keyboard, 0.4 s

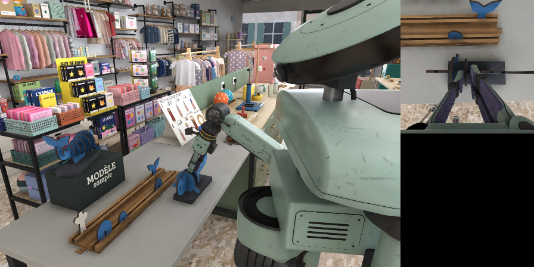R -33 462 942, -38 91 18, 42 -1 91, 13. Base. Camera 586, 0 33 94, 100 1 0

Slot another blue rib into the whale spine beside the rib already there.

> r5
